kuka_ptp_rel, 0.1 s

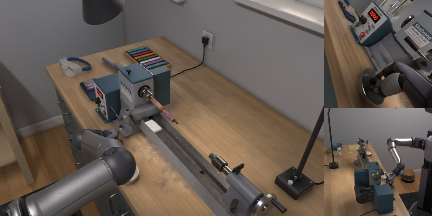R joints 104 47 56 103 35 62 -79, 595 -191 20, 25 -9 -96, 91 -33 26, 5, tips 13 27 105, 13 52 106, 6 37 56, -8 36 48. Torso joints 774. Camera -163 -558 817, 78 18 -60, 22 -98 0

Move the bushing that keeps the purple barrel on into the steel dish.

GRIP(8.8)
SET_thumb({thumb_x 0.0, thumb_y -1.7, thumb_z 0.1})
SET_index({index_x -0.1, index_y 1.6, index_z 0.2})
